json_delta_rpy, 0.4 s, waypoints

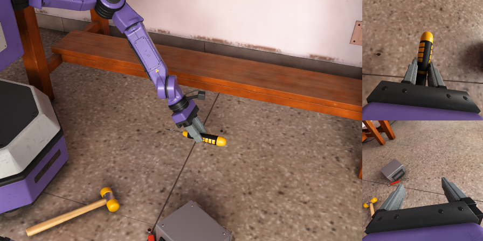R 529 -423 296, 77 29 -57, 34 -94 -1, 94. L 651 319 100, 59 -4 -81, -6 -100 0, 29. Camera 937 -729 1029, -25 74 -62, 94 33 1

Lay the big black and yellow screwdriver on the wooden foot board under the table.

{"right": {"position": {"x": -0.1, "y": -0.1, "z": 0.1}}, "left": {"position": {"x": -43.2, "y": 118.6, "z": 93.5}, "rotation": {"roll": -0.7, "pitch": -1.3, "yaw": 12.1}, "grip": 0.00}}
